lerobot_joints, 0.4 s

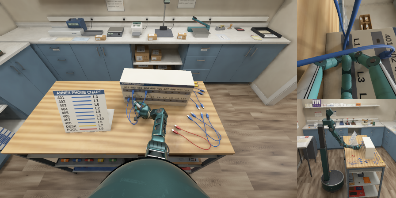R joints 11 26 54 59 -74 -50, 650 99 63, 75 66 -1, 38 -43 82, 6, tips 0 -10 152, 10 6 152, 10 -6 134. Torso joints 759. Base. Head 0 50. Camera 103 0 749, 64 0 -76, 0 -100 0
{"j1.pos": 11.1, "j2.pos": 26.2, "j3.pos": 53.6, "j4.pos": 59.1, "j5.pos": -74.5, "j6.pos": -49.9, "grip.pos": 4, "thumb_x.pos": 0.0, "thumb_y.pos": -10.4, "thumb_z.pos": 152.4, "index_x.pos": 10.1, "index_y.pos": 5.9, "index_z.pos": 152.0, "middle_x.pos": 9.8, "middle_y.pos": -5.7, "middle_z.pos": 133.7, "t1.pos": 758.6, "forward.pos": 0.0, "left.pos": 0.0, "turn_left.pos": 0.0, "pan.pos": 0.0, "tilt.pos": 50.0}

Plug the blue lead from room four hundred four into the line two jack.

{"j1.pos": 11.1, "j2.pos": 24.3, "j3.pos": 57.0, "j4.pos": 58.8, "j5.pos": -74.8, "j6.pos": -48.3, "grip.pos": 0, "thumb_x.pos": 0.0, "thumb_y.pos": -2.5, "thumb_z.pos": 149.6, "index_x.pos": -1.5, "index_y.pos": -0.8, "index_z.pos": 145.7, "middle_x.pos": 10.3, "middle_y.pos": -5.8, "middle_z.pos": 133.1, "t1.pos": 758.5, "forward.pos": 0.1, "left.pos": 0.0, "turn_left.pos": 0.0, "pan.pos": 0.0, "tilt.pos": 50.0}
